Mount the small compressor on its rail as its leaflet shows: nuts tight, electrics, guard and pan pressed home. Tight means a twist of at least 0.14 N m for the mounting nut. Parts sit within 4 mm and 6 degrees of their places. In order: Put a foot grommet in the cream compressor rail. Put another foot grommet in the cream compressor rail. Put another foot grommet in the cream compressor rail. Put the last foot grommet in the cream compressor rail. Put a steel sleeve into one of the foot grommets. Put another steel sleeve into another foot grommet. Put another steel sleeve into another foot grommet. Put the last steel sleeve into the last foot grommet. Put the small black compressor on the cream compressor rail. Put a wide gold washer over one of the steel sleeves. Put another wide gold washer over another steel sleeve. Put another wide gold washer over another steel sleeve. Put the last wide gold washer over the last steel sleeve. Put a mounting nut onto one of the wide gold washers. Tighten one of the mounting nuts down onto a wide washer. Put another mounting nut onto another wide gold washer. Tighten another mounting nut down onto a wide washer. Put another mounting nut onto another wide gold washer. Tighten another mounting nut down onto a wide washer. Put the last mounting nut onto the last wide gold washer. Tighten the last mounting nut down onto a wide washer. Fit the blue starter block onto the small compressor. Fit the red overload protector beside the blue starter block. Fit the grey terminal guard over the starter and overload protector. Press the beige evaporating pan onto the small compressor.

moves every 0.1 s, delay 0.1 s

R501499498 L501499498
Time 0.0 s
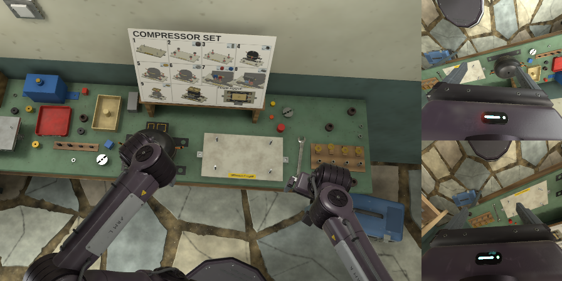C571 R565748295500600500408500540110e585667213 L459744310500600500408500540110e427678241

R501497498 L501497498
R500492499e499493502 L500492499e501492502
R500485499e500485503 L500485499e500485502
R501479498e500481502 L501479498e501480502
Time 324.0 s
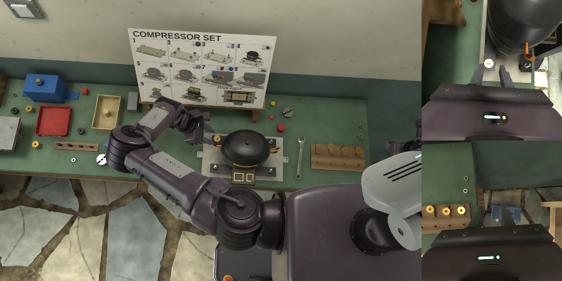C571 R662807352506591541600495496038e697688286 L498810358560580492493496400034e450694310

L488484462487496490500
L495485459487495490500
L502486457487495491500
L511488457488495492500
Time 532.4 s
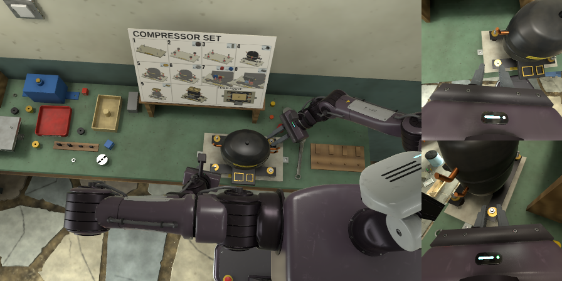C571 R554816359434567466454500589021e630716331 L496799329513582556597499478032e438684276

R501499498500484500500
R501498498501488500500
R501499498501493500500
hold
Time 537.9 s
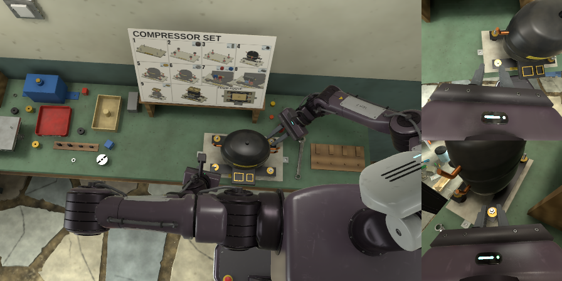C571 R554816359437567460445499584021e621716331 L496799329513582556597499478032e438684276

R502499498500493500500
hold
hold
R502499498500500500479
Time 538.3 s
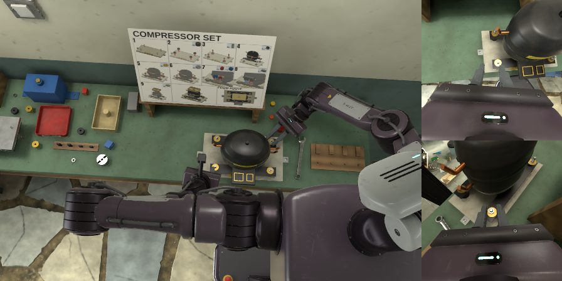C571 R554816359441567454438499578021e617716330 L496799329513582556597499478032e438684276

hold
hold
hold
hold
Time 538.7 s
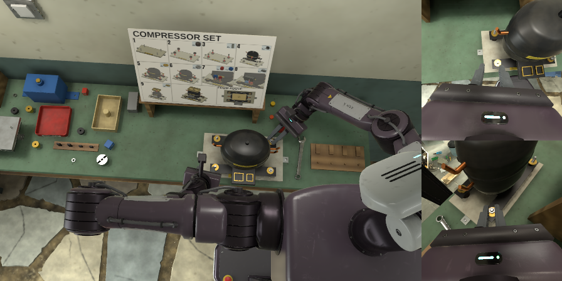C571 R554816359441567454438499578012e616716330 L496799329513582556597499478032e438684276

hold
R500499498500501500500
R500499498500506500500
R500500498500510501500
R500500498500514501500
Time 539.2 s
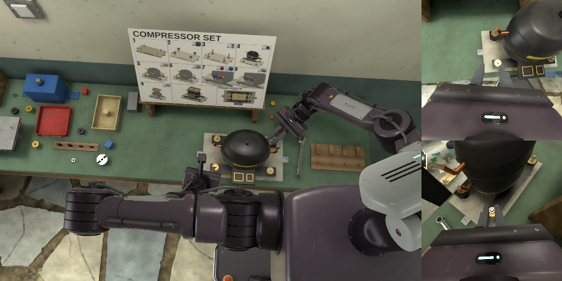C571 R554816359440567456441500581011e619716331 L496799329513582556597499478032e438684276

R500500498500517500500
R500499499500518500500
R500499499500518500500
R500499499500518500500
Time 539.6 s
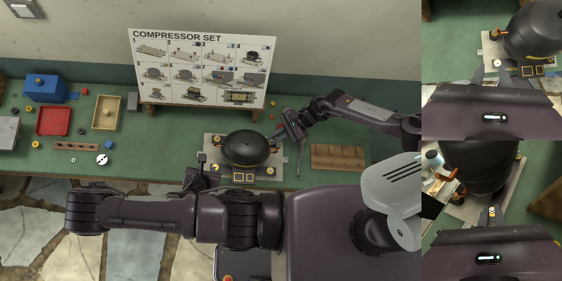C571 R554816359430567475466499594011e640719327 L496799329513582556597499478032e438684276

R500499499500518501500
R500499500500518501500
R500499500500518501500
R500499500500518501500
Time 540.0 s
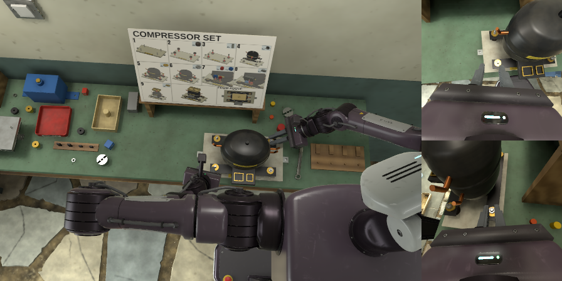C571 R554816359426567496494499600011e652724320 L496799329513582556597499478032e438684276

R500499500500518501500e514507486
R500499500500518501500e511507486
R500499500500517500500
R500499500500515500500
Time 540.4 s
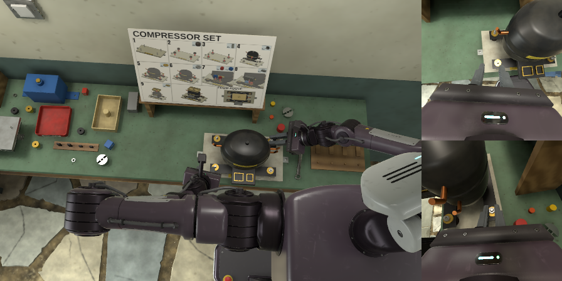C571 R554816360427567518523499597011e657727313 L496799329513582556597499478032e438684276

R501498500500512501500
R501498500500507501500
hold
hold
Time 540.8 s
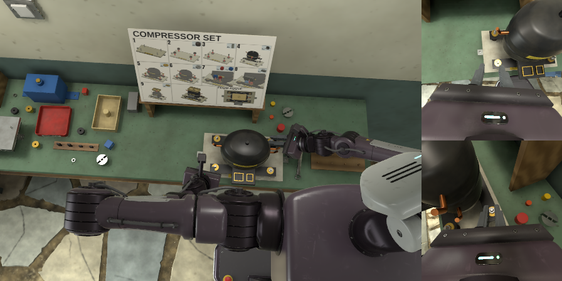C571 R554816360431567528538499593011e659729310 L496799329513582556597499478032e438684276

R500498500500500500514
R500498500500500500509
hold
hold
hold
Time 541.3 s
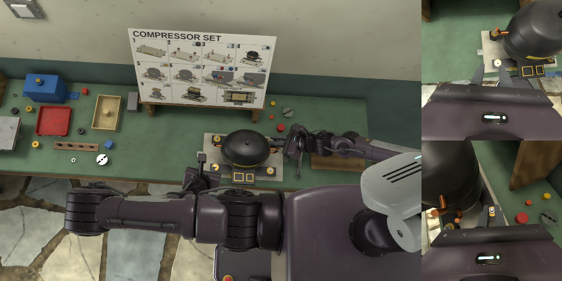C571 R554816360431567528538499593016e658729310 L496799329513582556597499478032e438684276

hold
R502501498500499500500
R502500498500495500500
R501499498500489500500
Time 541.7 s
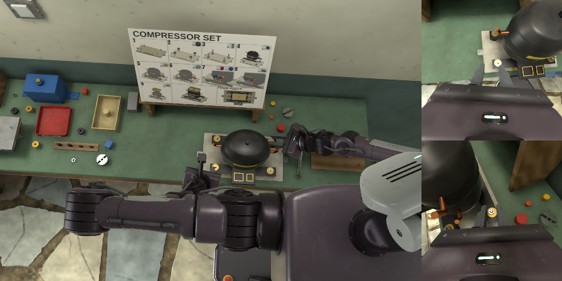C571 R554816360430567527536499593020e658729311 L496799329513582556597499478032e438684276

R500500498500485500500
R500500498500483500500
R500499498500482500500
R501499498500481500500
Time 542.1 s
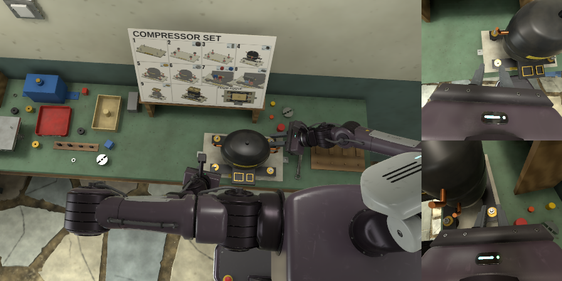C571 R553816360426566510513499599020e654725317 L496799329513582556597499478032e438684276

R500499498500481500500
R500499498500482500500
R501500498500482500500
R501500498500481500500
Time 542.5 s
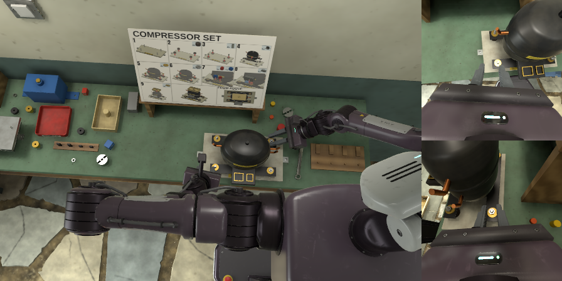C571 R553816359426566489485499599020e645720325 L496799329513582556597499478032e438684276

R501499498500481500500
R501499498500482499500
R501499498500482499500
R501499498500482500500
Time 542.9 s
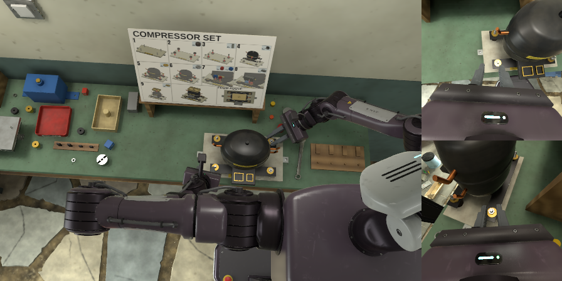C571 R553816359433567468457500590020e629716330 L496799329513582556597499478032e438684276

R501499498500485500500
R500498499501488500500
R501498498501493500500
hold
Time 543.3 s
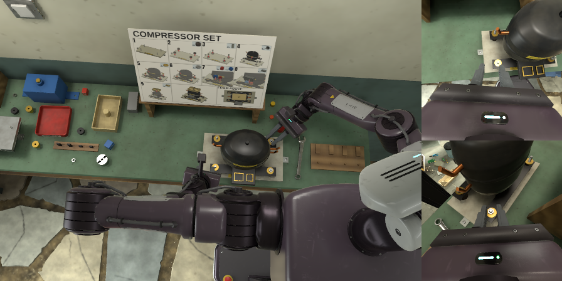C571 R553816359441567455439499579020e616716330 L496799329513582556597499478032e438684276

hold
R502500498500500500479
hold
hold
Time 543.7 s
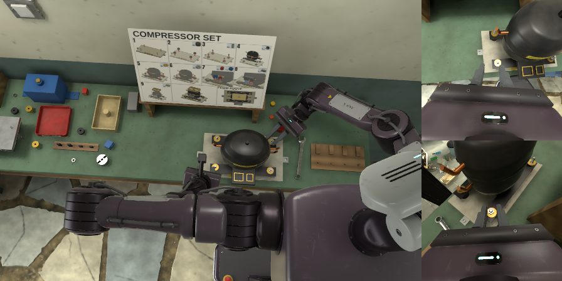C571 R554816359441567454438499579020e616716330 L496799329513582556597499478032e438684276

hold
hold
hold
hold
hold
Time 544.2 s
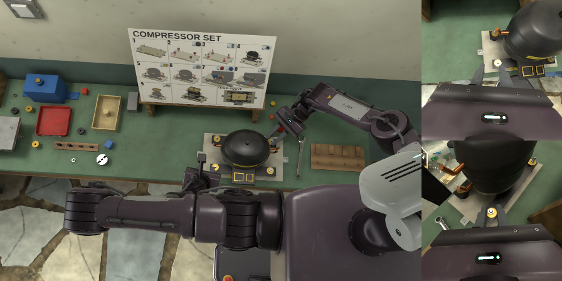C571 R553816359441567454438499579020e616716330 L496799329513582556597499478032e438684276

hold
hold
R500498500500501500500
R500499500500505500500
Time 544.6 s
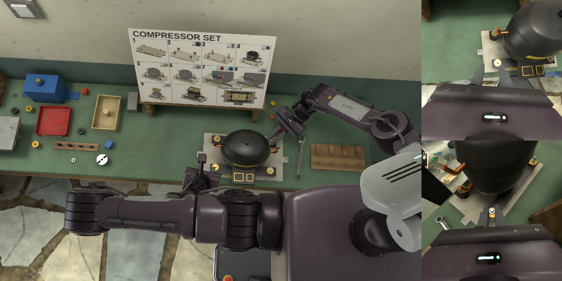C571 R554817358441567454438500579012e616716330 L496799329513582556597499478032e438684276

R500499500501510501500
R500499500501515501500
R500499500500518500500
R500499501500518500500
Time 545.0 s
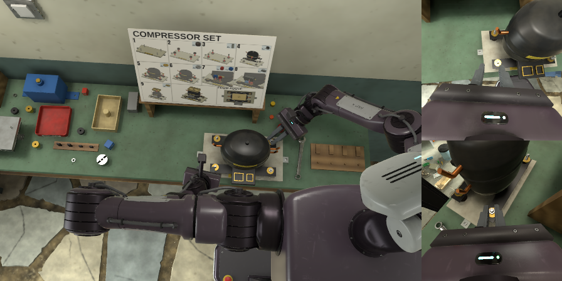C571 R553817359434567466453500588012e631717330 L496799329513582556597499478032e438684276

R500499501500518501500
R500499501500518501500
R500499501500519500500
R500498501500519500500
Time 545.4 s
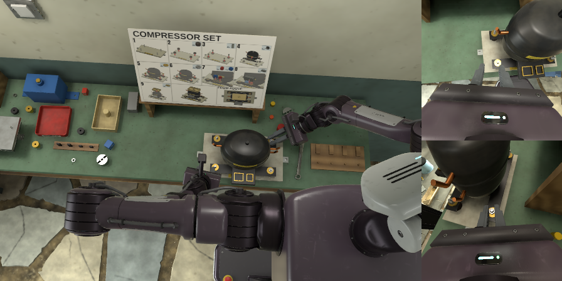C571 R553817359427567485480500598012e646721324 L496799329513582556597499478032e438684276

R500498501500518501500
R500498501500518501500
R500498501500518501500
R500498501500518501500
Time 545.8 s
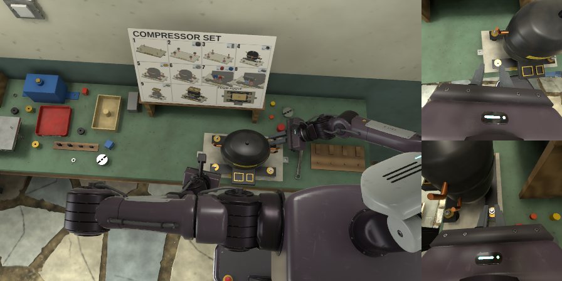C571 R553817360426567507509500600012e655726316 L496799329513582556597499478032e438684276

R500498501500518501500
R500498501501515501500
R500498501501512501500
R500498501500507501500
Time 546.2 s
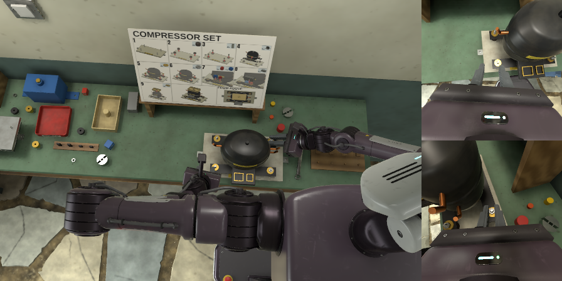C571 R553817360430567525534500594012e658730310 L496799329513582556597499478032e438684276

hold
hold
R500498500501499501515
R500498500501499501509
hold
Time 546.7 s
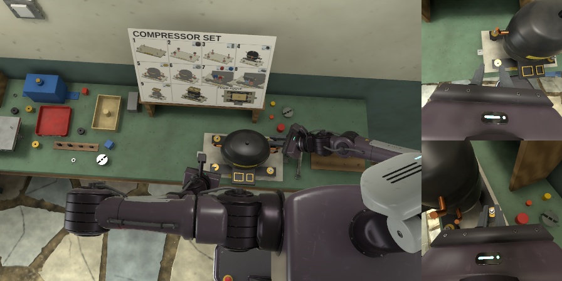C571 R553817360431567528537500593012e658730309 L496799329513582556597499478032e438684276

hold
R501501497500499500500
R501500497500495500500
R501500497500489500500
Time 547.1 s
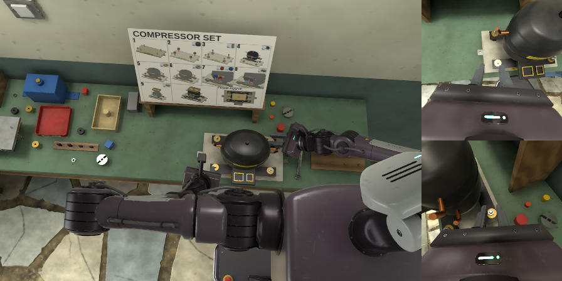C571 R553816360430566527536500593021e658729310 L496799329513582556597499478032e438684276

R501500498500485500500
R500499498500483500500
R500499498500482500500
R501499498500481500500
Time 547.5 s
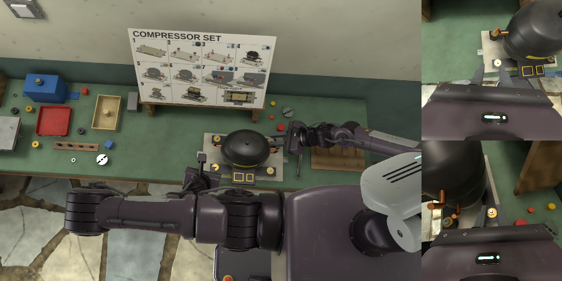C571 R553816360426566511514499599021e654725317 L496799329513582556597499478032e438684276

R501499497500481500500
R501499497500482499500
R501500498500482499500
R501499498500481500500
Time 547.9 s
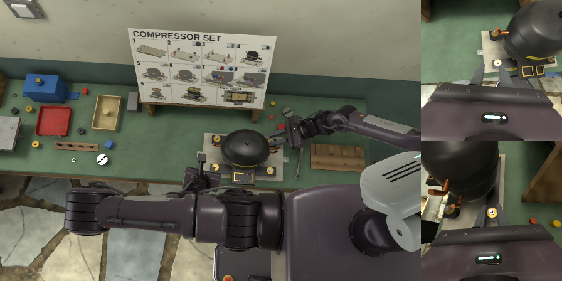C571 R553816359426567492488499599021e648722323 L496799329513582556597499478032e438684276

R501499498500481500500
R501499498500482500500
R501499498500482500500
R501499498500482500500e457492507
